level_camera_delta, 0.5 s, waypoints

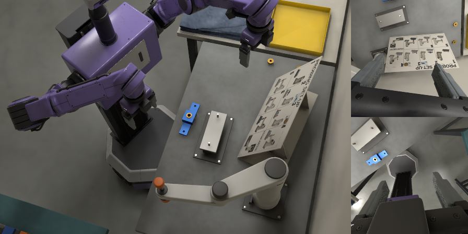R -226 1121 593, -1 100 0, -65 -1 -76, 89. L 142 1022 741, 0 100 0, 69 0 73, 94. Base. Camera 2361, -9 89 46, 99 10 0

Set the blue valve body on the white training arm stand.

R558654587501481500492 L500500501 B500500500
